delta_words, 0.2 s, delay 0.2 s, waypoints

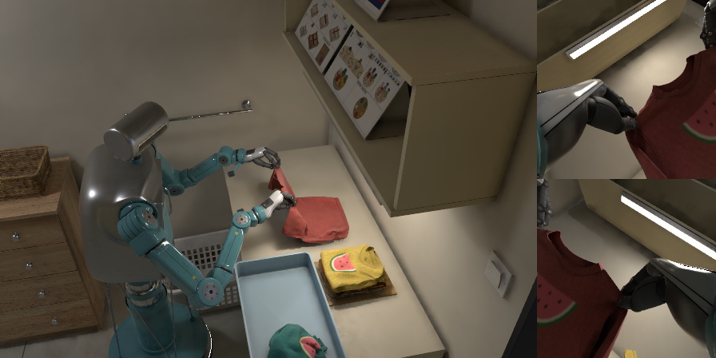R 49 1165 1407, 72 54 43, 46 -84 28, 0, tips 15 37 126, 20 50 125, 4 47 125. L -1 1163 1650, 83 55 -13, -54 84 9, 0, tips 16 -35 126, 24 -48 125, 4 -49 126. Base. Camera 1378, -2 60 80, 100 3 0

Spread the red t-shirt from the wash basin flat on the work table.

R left 16 down 17 near 2 tipaway 0t502521492i500486494m501494497 L left 16 down 18 near 4 tipright 1t502478493i496511496m501506496 B500499500
